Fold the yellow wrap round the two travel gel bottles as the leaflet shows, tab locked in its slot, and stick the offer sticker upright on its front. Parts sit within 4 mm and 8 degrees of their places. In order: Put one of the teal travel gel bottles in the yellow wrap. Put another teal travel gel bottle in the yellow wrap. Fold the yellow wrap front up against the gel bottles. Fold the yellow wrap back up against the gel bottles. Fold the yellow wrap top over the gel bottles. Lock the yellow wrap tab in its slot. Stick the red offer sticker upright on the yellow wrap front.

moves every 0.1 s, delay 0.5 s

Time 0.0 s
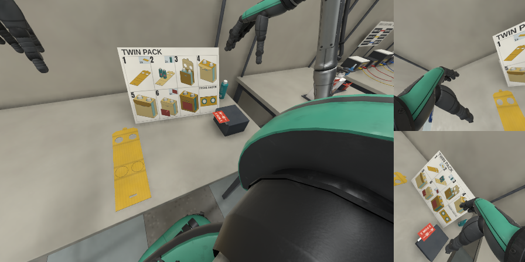C549 R538537362500600500435500576096t515488623i521606624m504606625r487607622l472604602e589558314 L416538326500600500565500424096t515512623i521394624m504394625r487393622l472396602e414548248 E459543

hold
R500503500 L500503500
R499510501e494514504 L499511501e500513503
R499519501e490524507 L499521501e494520503
R498527502499500499500e492530506 L498529502499500499500e486522500
R499526502e497526503 L498526501e483517498
R500522500e500522501 L499522500e484515499
R501519498e502520501 L501518499e485513500
R501518498e502520502 L502517498e485513500
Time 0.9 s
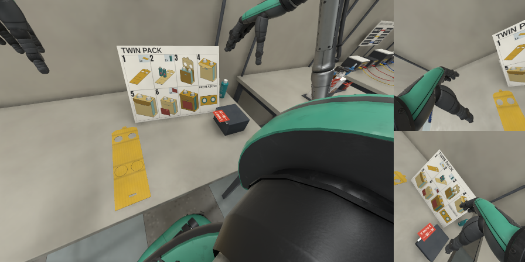C549 R538538361500600500435500576096t515488623i521606624m504606625r487607622l472604602e588558314 L417539325500600500565500424096t515512623i521394624m504394625r487393622l472396602e415548248 E459543

R501515499e501518503 L501514498e487512502
R501506499500500501500e502510504 L501504498e492506503
R501499498 L501498498501500501500e496500502
hold
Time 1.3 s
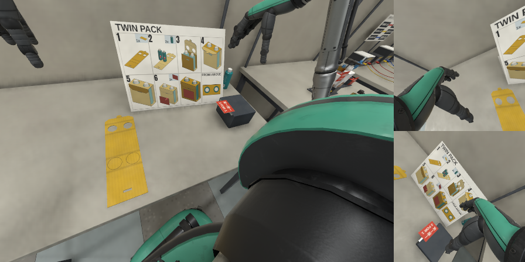C551 R542538357501600499435501576096t515488623i521606624m504606625r487607622l472604602e590559311 L420539322500600499565499424096t515512623i521394624m504394625r487393622l472396602e412545243 E459543

L501499499500500500500
hold
hold
hold
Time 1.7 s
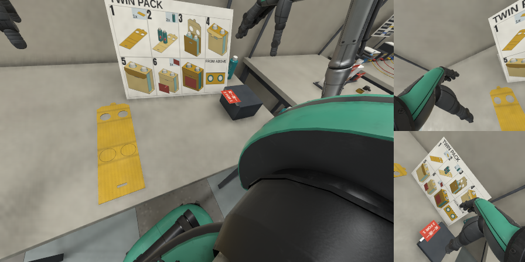C553 R546533353500600500436500576096t515488623i521606624m504606625r487607622l472604602e595556308 L424533318500600500565499424096t515512623i521394624m504394625r487393622l472396602e410540241 E459543

Ri501500500r500487501l500497502 L500500500
Ri502500500m501500500r500460494l502476507
Ri502500500m502500500r502439468l506444494
Rr503450451l507440465
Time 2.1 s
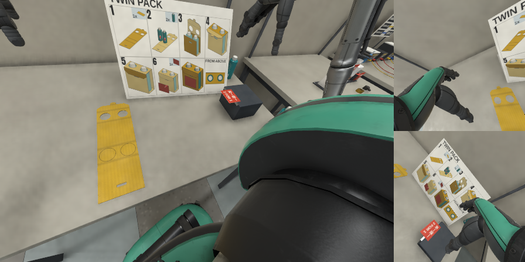C553 R546532353500600500436500576096t515488623i521606624m504606625r487607622l472604602e594556308 L424533318500600500565500424096t515512623i521394624m504394625r487393622l472396602e410539241 E459543

Rr502477453l504463454
Rr501496475l501492467
Rl500501486
Rr500500498
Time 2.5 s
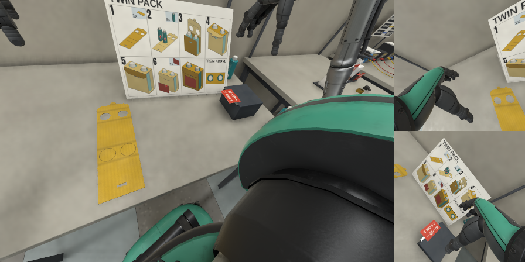C553 R546532353500600500436500576096t515488623i523605624m505606625r487577620l473588608e594556308 L424533318500600500565500424096t515512623i521394624m504394625r487393622l472396602e410539241 E459543

Re505498496
Rl501500499e510494492
Re512492490
Re512491490
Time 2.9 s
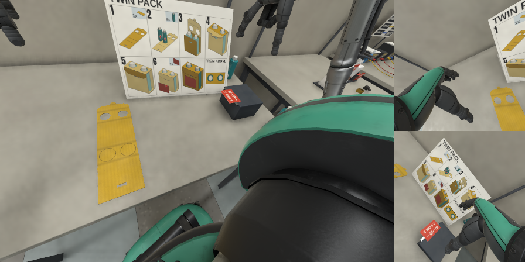C553 R546532353500600500436500576096t515488623i523606624m506606625r490540567l478539564e594556308 L424533318500600500565500424096t515512623i521394624m504394625r487393622l472396602e410539241 E459543

R500500500l500500499e512490490
Re511491490
Re510491490
Re509491491
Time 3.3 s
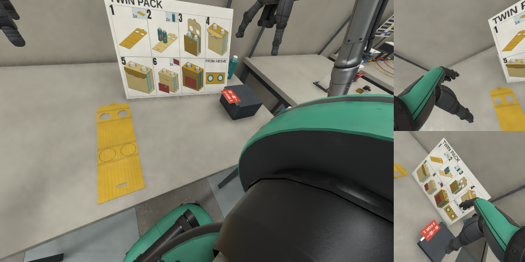C553 R546533353500600500435500576096t515488623i523606624m506606625r490540566l479539560e596555307 L424534318500600500565500424096t515512623i521394624m504394625r487393622l472396602e410539241 E459543

Re508491492
Re507492493
Re508491491
Re509490489
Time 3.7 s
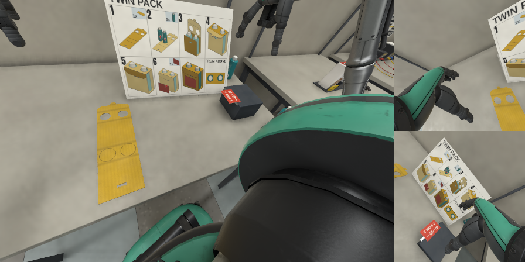C553 R546533353500600500435500576096t515488623i523606624m506606625r490540566l479539560e601551303 L424534318500600500565500424096t515512623i521394624m504394625r487393622l472396602e410540241 E459543

Re508490490
Re507491491
Re507490492
Re506489490 Le500501500
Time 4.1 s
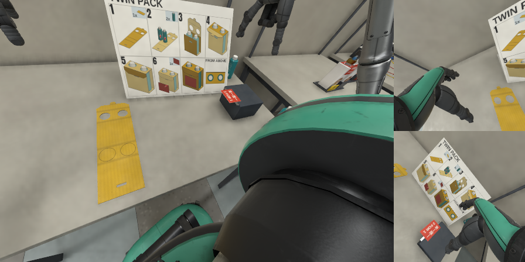C553 R546532353500600500436500576096t515488623i523606624m506606625r490540566l479539560e605546299 L424533318500600500565500424096t515512623i521394624m504394625r487393622l472396602e410539241 E459543

Re506489490
Re506488489
Re507486487
hold
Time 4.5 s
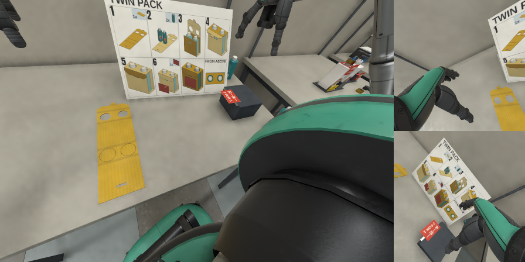C553 R546533353500600500435500576096t515488623i523606624m506606625r490540566l479539560e607542296 L424534318500600500565500424096t515512623i521394624m504394625r487393622l472396602e410540241 E459543

hold
hold
hold
R504501511500502500500t500501500i500497501m500499500
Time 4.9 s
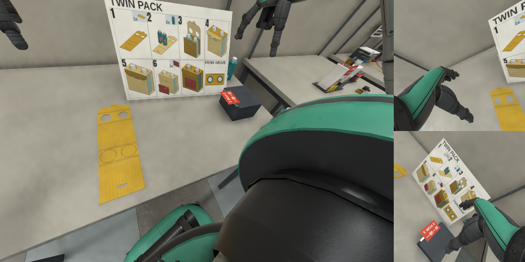C553 R545534353500600500435500576096t515488623i523606624m506606625r490540566l479539560e610538292 L424534319500600500565500424096t515512623i521394624m504394625r487393622l472396602e410540241 E459543

R508504525500505500500t500506501i500490501m500493500e495504511
R511506539500508500500t500512501i500486501m500488500e490506520
R513507547501509500500t500514501i501488500m500488500e488506523
R515508551501510499500t500511500i501496500m500489500e487503524
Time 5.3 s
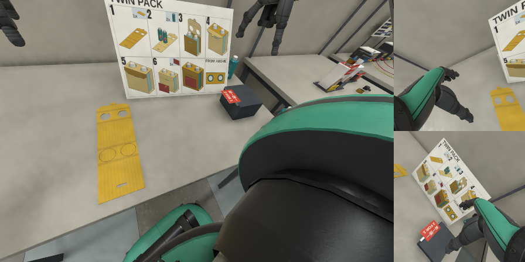C553 R546533353500600500435500576096t515488623i523606624m506606625r490540566l479539560e611535289 L424534318500600500565500424096t515512623i521394624m504394625r487393622l472396602e410539241 E459543

R516508552501511499500t500505500i500497500m500495500e486499523
R517508553501511500500t500502500i500499500m500499500e486494521
R517510553501511500500t500507500i500495500m500498500r500500499l500500499
R514516551501511500500t500501500i500499500r500500499l501500500
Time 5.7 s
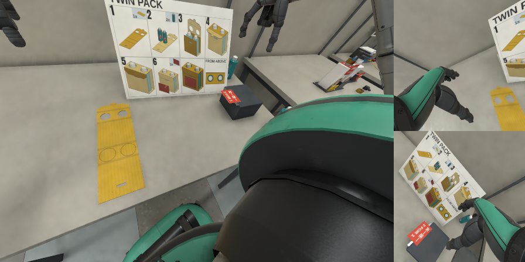C553 R549534365499600499442500581083t515497624i523593626m506597625r490540566l479539560e609536294 L424534318500600500565500424096t515512623i521394624m504394625r487393622l472396602e410540241 E459543

R509524548501511499500t500504500i500499500m500497500
R501533541502511499500t500497500i500501500m500499500r500500501
R494539533502511500500t500498500
R492534523501509500500
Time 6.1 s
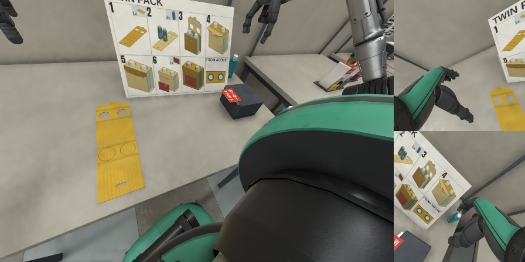C553 R556537387500600499455500589070t515505624i524589626m506590625r490540566l479539560e603535303 L424533318500600500565500424096t515512623i521394624m504394625r487393622l472396602e410539241 E459543

R493524514501506500500
R496513506
R498504502501501500500
hold
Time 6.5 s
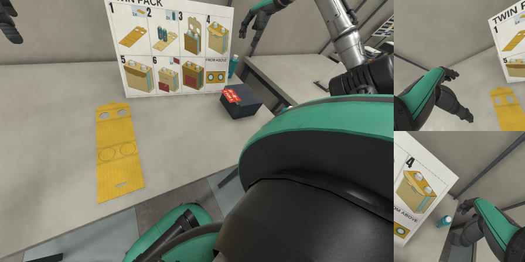C553 R559549406500600500469500595066t515507624i524588626m506588625r490540566l479539559e597532310 L424533318500600500565500424096t515512623i521394624m504394625r487393622l472396602e410539241 E459543

hold
R500512499
R501525499
R501532499
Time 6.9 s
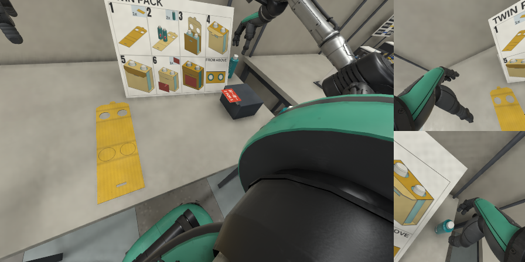C553 R556558411500600500476500597067t515506624i524588626m506588625r490540566l479539560e595532313 L424533318500600500565500424096t515512623i521394624m504394625r487393622l472396602e410539241 E459543

R501532499
R499529499
R499523500
R500513500
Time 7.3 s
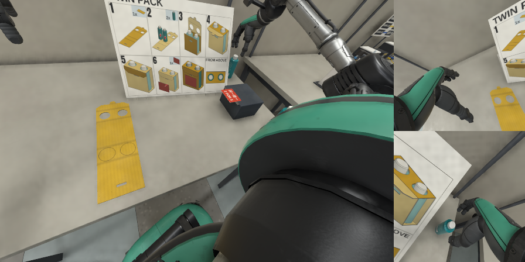C553 R556561411500600500476500597067t515506624i524588626m506588625r490540566l479539560e595532312 L424533318500600500565500424096t515512623i521394624m504394625r487393622l472396602e410539241 E459543

hold
hold
Rt500503500i500498500m501497500
Rt500508500i500492500m501492500
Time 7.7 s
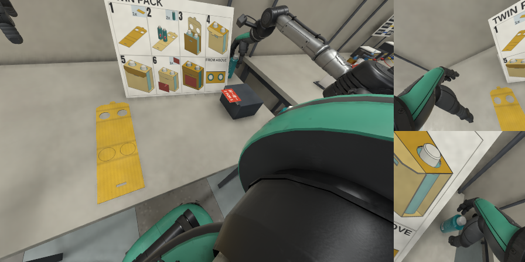C553 R556574411500600500476500597067t515506624i524588626m506588625r490540566l479539560e597534310 L424533318500600500565500424096t515512623i521394624m504394625r487393622l472396602e410539241 E459543

Rt500512500i500489500m500488500
Rt500511500i500489500m500488500
Rt500510500i500488500m500488500
Rt500510500i500487500m500488500
Rt500509500i500487500m500488500
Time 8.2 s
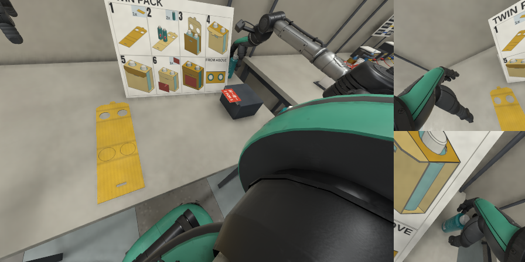C553 R556576411500600500477500597064t515507624i524587626m506586625r490540566l479539560e597534310 L424533318500600500565500424096t515512623i521394624m504394625r487393622l472396602e410539241 E459543

Rt500504499i499498499m500498499r500500499
Rt502516496i499495498m499495497r500500497l500500498
Rt503528492i498491496m499491495l500500497
R500498500t503528491i498487496m499488495r500500497
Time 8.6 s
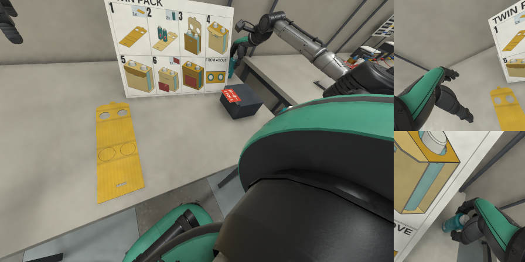C553 R556576411500600500477500597036t515520625i524572626m507571626r490540566l479539560e597534310 L424533318500600500565500424096t515512623i521394624m504394625r487393622l472396602e410539241 E459543

R499489499t502529491i498484495m500485494r500500497l501500497
R499478499r500500497
R499470499r500500497l501501498
R500467499i498484496r500500497l500500498
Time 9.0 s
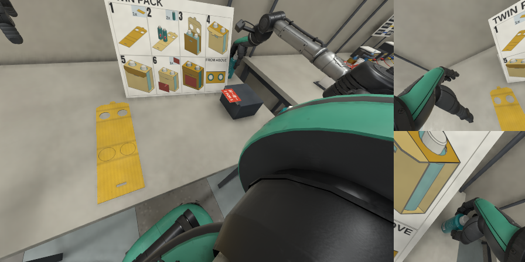C553 R556576411500600500477500597033t515521624i524570626m506569626r490540565l479539558e597534310 L424533318500600500565500424096t515512623i521394624m504394625r487393622l472396602e410539241 E459543

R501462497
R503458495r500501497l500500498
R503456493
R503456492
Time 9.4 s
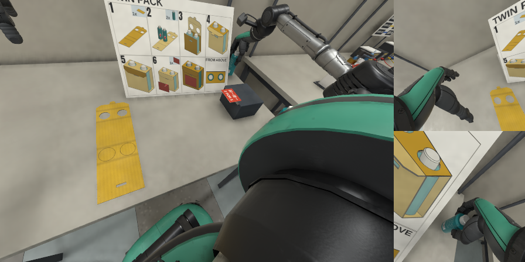C553 R556570411500600500477500597032t515522624i524569625m506569625r490540561l479539555e597534310 L424533318500600500565500424096t515512623i521394624m504394625r487393622l472396602e410539241 E459543

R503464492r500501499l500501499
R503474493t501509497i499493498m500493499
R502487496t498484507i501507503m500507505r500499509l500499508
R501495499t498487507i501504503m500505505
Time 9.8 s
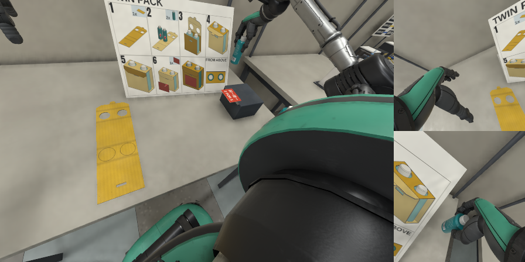C553 R557554409500600501477499597031t515522624i525569626m506568625r490540558l479539553e596532312 L424533318500600500565500424096t515512623i521394624m504394625r487393622l472396602e410539241 E459543

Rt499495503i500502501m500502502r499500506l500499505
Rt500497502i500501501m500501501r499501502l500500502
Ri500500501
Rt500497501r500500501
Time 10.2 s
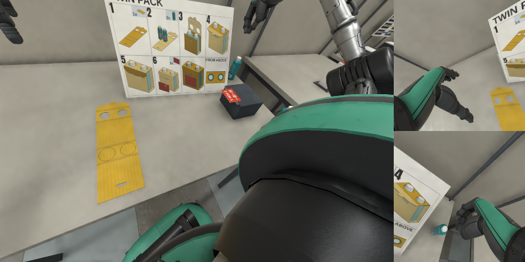C553 R558540406500600501477499597000t517546618i523555622m506554621r490541557l478540552e594529313 L424533318500600500565500424096t515512623i521394624m504394625r487393622l472396602e410539241 E459543

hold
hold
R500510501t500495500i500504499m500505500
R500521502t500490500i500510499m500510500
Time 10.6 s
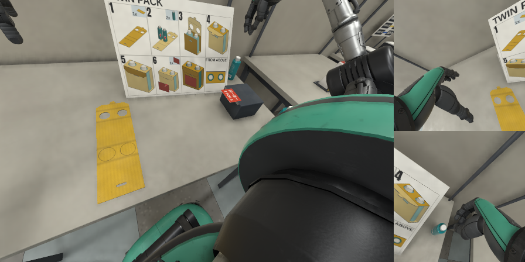C553 R558540406500600500477500597008t515536624i523560625m506558625r490540565l478539559e594529313 L424533318500600500565500424096t515512623i521394624m504394625r487393622l472396602e410539241 E459543

R500529502t500485500i500515500m500515500
R501531502t500483500i500517500m500517500
R501528501t500482500i500517500m500517500
R501523500t500486500i500513500m500513500
R500513500
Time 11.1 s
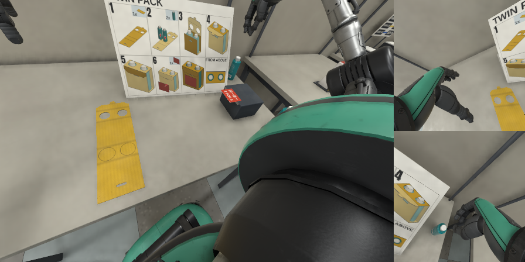C553 R558542407500600500476500597012t515533624i523560626m506561625r490540566l478539560e594529313 L424533318500600500565500424096t515512623i521394624m504394625r487393622l472396602e410539241 E459543

hold
hold
hold
R501512499
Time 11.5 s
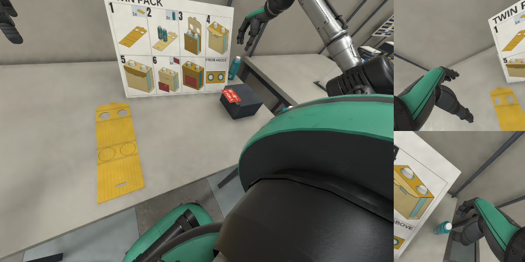C553 R558554407500600500477500597051t515514625i523580625m506581625r490540566l478539560e597533310 L424533318500600500565500424096t515512623i521394624m504394625r487393622l472396602e410539241 E459543

R501526498
R500533498
R499532499
R499528499
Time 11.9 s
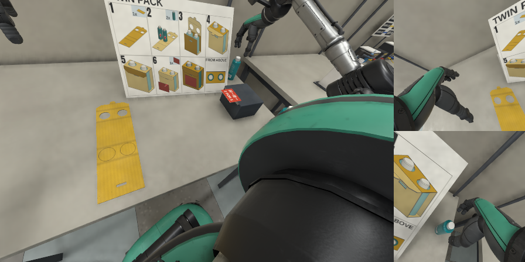C553 R558558408500600500477500597067t515505624i523587625m506588625r490540566l478539560e597533310 L424533318500600500565500424096t515512623i521394624m504394625r487393622l472396602e410539241 E459543

R500523499
R500513499
hold
R500499500
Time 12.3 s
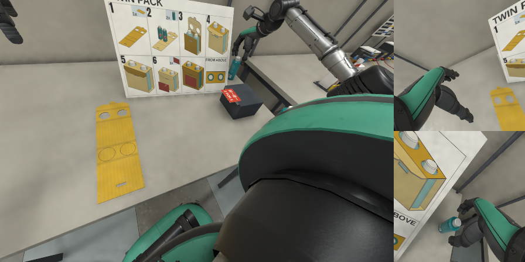C553 R558568407500600500477500597067t515505624i523587625m506588625r490540566l478539560e599535308 L424533318500600500565500424096t515512623i521394624m504394625r487393622l472396602e410539241 E459543

Rt500503500i500497500m500497500
Rt500509500i500492500m500492500
Rt500512500i500488500m500488500
Rt500511500i500488500m500488500
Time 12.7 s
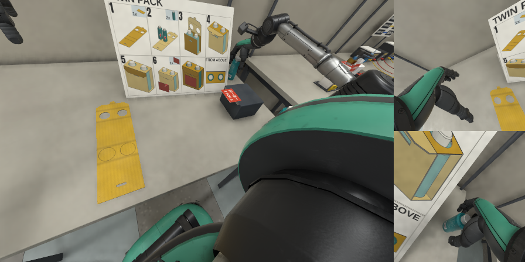C553 R558576407500600500477500597067t515505624i523587625m506588625r490540566l478539560e600537307 L424533318500600500565500424096t515512623i521394624m504394625r487393622l472396602e410539241 E459543

Rt500510500i500488500m500488500
Rt500510500i500488500m500488500
Rt500510500i500488500m500488500
Rt500505499i500498499m500498499
Rt502519495i499494497m500494496r500500498l501501498
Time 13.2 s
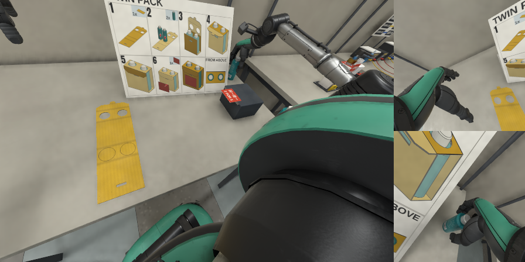C553 R558576407500600500477500597048t515515625i523578625m506578625r490540566l478539560e600536307 L424533318500600500565500424096t515512623i521394624m504394625r487393622l472396602e410539241 E459543

Rt503532489i498488495m499489494r500500497
R500498500t503534488i498485495m499485493l501500497
R500489499t503533488i498481494m499482493r500500497l501500497
R499478499m500482493r500500497
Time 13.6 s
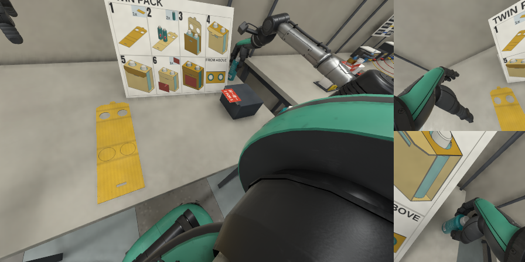C553 R558576407500600500477500597034t515519625i524567626m506568627r490540566l478539560e600536307 L424533318500600500565500424096t515512623i521394624m504394625r487393622l472396602e410539241 E459543

R499471499r500500497l500500498
R499469500r500500497l500500498
R499464500
R499460500i496482495r500501497l500501498
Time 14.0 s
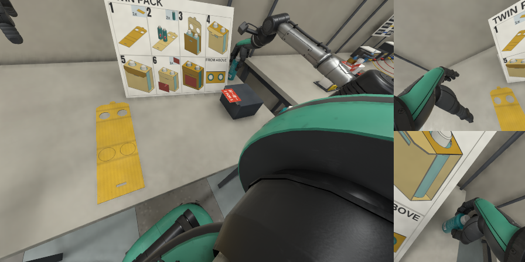C553 R558576407500600500477500597031t516523624i524569625m505570625r490540563l479539557e600536307 L424533318500600500565500424096t515512623i521394624m504394625r487393622l472396602e410539241 E459543

R500457501
R500458501
R500464500r500501499l500501498
R500473499
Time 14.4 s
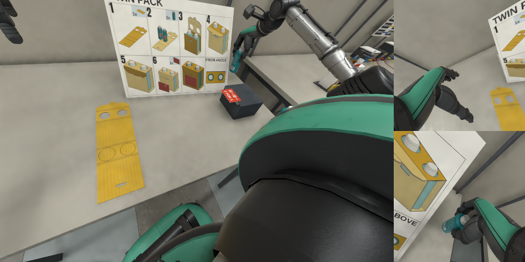C553 R558564407500600500477500597031t516523624i525569625m506569625r490540560l479539554e599535308 L424533318500600500565500424096t515512623i521394624m504394625r487393622l472396602e410539241 E459543

R500485500
R500494500i498481494r500501499
hold
hold
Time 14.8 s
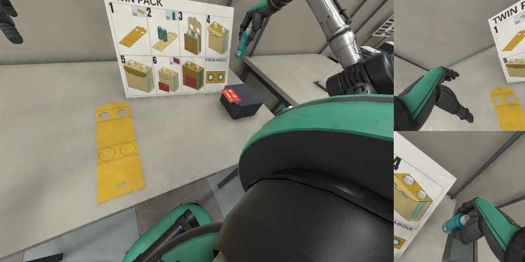C553 R558547407500600500477499597031t516523624i523569626m506569625r490541557l478540553e596531311 L424533318500600500565500424096t515512623i521394624m504394625r487393622l472396602e410539241 E459543

B497501498
B489505492
B478511484
B467516475
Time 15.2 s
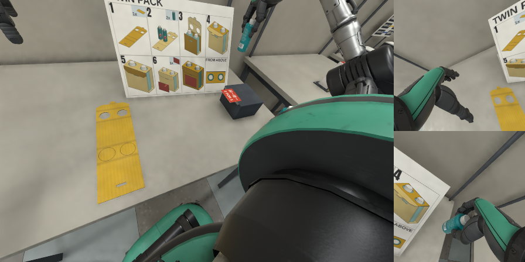C553 R558541407500600500477500597031t516523624i524569625m506569625r490542556l478541551e594529313 L424533318500600500565500424096t515512623i521394624m504394625r487393622l472396602e410539241 E459543

B457521468
B450525462
B445528458
B443529456
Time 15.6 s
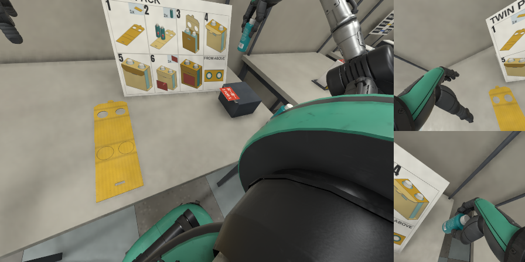C553 R558542407500600500477500597031t516523624i524569625m506569625r490542556l478541551e593528313 L424533318500600499565499424096t515512623i521394624m504394625r487393622l472396602e410539241 E459543

B442529457
B445528459
B451525462
B459521468
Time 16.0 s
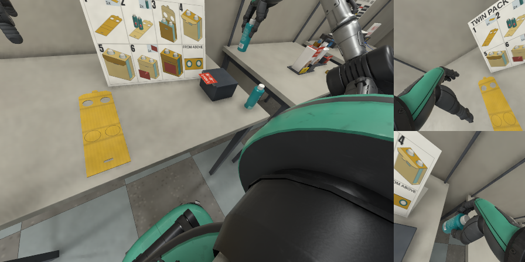C553 R558542407500600500477500597031t516523624i524569625m506569625r490542556l478541551e591529317 L424533318500600500565500424096t515512623i521394624m504394625r487393622l472396602e408539243 E459543

B468516476
B479510485
Rt502533488r499501499l500501500 B491504493
hold
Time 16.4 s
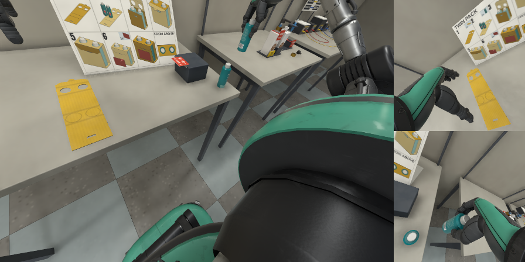C553 R558541407500600501477499597031t516523624i524569625m506569625r490542556l478541551e591529318 L424532318500600500565500424096t515512623i521394624m504394625r487393622l472396602e408539243 E459543

hold
hold
hold
hold
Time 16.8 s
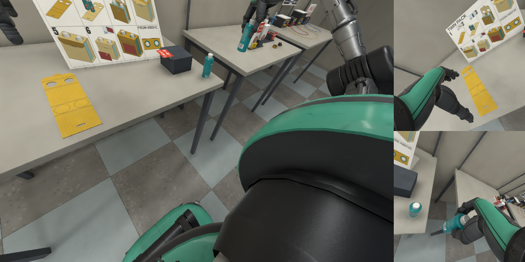C553 R558541407500600501476499597031t516523624i524569625m506569625r490542556l478541551e593529315 L424532318500600500565500424096t515512623i521394624m504394625r487393622l472396602e409539243 E459543

hold
hold
hold
hold
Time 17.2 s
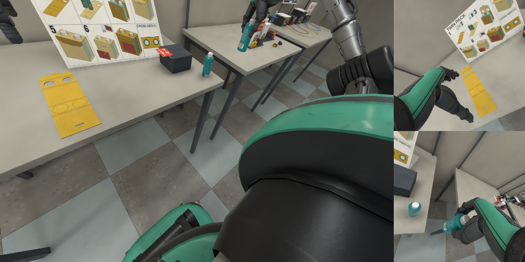C553 R558542407500600500477500597031t515523624i524569625m506569625r490543556l478542551e594529313 L424533318500600500565500424096t515512623i521394624m504394625r487393622l472396602e410539241 E459543

hold
E509497
E532488
E564477
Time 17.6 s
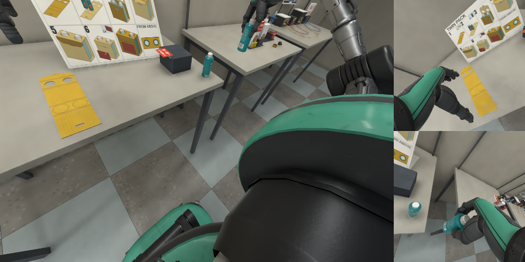C553 R558542407500600500477500597031t515523624i524569625m506569625r489543556l478542551e594529313 L424533318500600500565500424096t515512623i521394624m504394625r487393622l472396602e410539241 E459543

E590467
E599464
E587468
E557479
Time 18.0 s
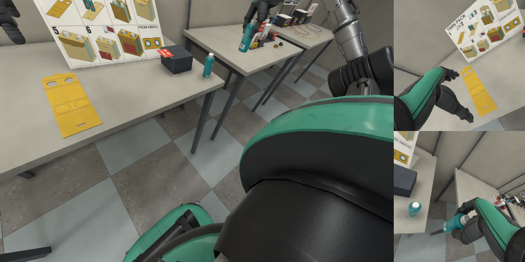C553 R561541406500600500478500598031t515523624i524569625m506569625r489543556l478542551e595529311 L426533319500600500563500423096t515512623i521394624m504394625r487393622l472396602e410539243 E460543

hold
hold
hold
hold
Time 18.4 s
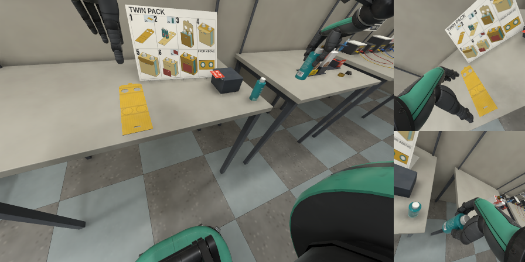C549 R618543373500600500513500599031t515523624i524569625m506569625r490543556l478542551e618530272 L461534337500600500533500406096t515512623i521394624m504394625r487393622l472396602e421541271 E480535

hold
hold
hold
hold
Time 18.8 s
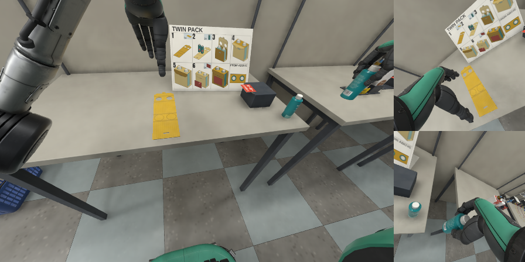C546 R637544354500600500527500596031t515523624i524569625m506569625r490543556l478542551e623531254 L477535341500600500519500402096t515512623i521394624m504394625r487393622l472396602e428541281 E488532

hold
R500498499
R500498498
R501498497
R501498497
R500497497
R500497497
R500498497
R501498496
R501498496
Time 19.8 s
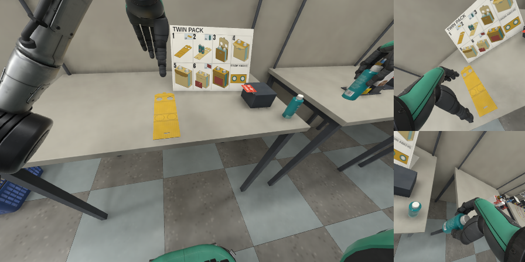C546 R638544353500600500527500596031t515523624i524569625m506569625r489543556l478542551e623531254 L477535341500600500519500402096t515512623i521394624m504394625r487393622l472396602e428541281 E488532

R500498496
R499499496
R498499496
R498499497500499501500
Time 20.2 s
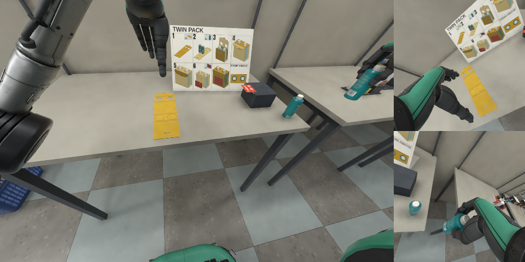C546 R638543352500600500527500596031t515523624i524569625m506569625r490543556l478542551e623532253 L477535341500600500519500402096t515512623i521394624m504394625r487393622l472396602e428541281 E488532

R498499497
R497499497500499500500
R496499498
R495499498500498500500e500502499
